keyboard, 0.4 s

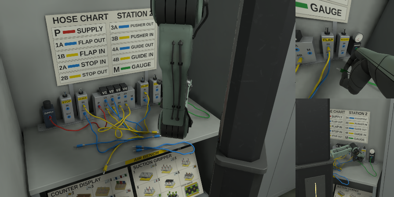R 77 672 1218, -40 91 9, 22 0 98, 0, tips 22 43 128, 25 67 130, 8 54 75, -14 52 67. Base. Camera 733, 0 46 89, 100 0 0

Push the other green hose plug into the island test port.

> a27 r49 s5 k1 e11 l2 thumb 2 10 -7 index 3 -9 -7
